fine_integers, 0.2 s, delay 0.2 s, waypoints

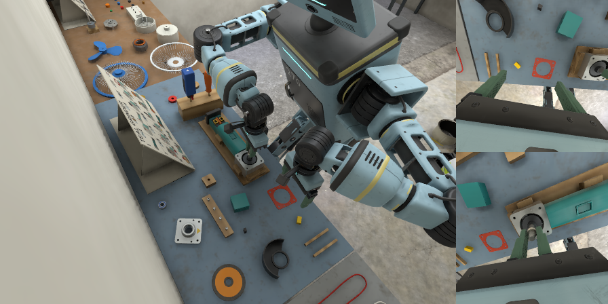R 350 110 108, 0 0 -100, 0 -100 0, 18. L 313 320 166, 0 0 -100, 0 -100 0, 100. Base. Camera 660 586 861, -25 -54 -81, -92 39 3
35008,11027,10791,-31409,-67,-19,1849,31322,31971,16632,31386,78,-38,9990,0,0,0

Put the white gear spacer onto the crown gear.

35014,11028,9773,-31416,-5,1,15,31325,31930,16597,31389,260,-45,9990,3,-4,0
